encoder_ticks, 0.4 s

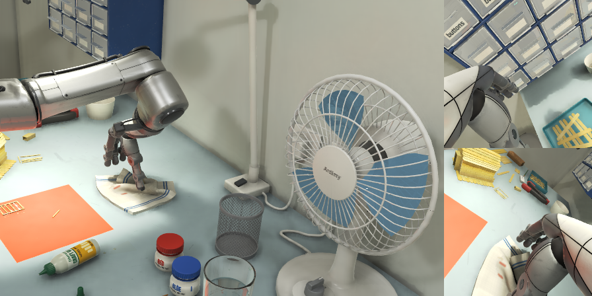R joints 52 60 -33 58 108 -94 -85, 658 -482 54, 0 2 -100, 1 100 2, 99, tips 9 -7 134, 25 109 136, 6 108 135, -12 109 131. L joints 64 53 -38 121 56 -102 66, 647 190 270, 0 0 -100, -100 0 0, 104, tips 9 10 133, 25 -112 135, 7 -113 135, -11 -113 131. Torso joints 605. Camera 175 -1361 618, 58 68 -44, 79 -61 9
2635,2731,1670,2712,3274,979,1086,99,9,-7,134,25,109,136,6,108,135,-12,109,131,2781,2646,1613,3423,2687,884,2796,104,9,10,133,25,-112,135,7,-113,135,-11,-113,131,605

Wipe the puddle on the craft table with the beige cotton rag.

2638,2721,1666,2698,3271,964,1056,99,9,-6,134,25,109,136,6,109,135,-11,109,131,2781,2646,1613,3423,2687,884,2796,104,9,10,133,25,-112,135,7,-113,135,-11,-113,131,605
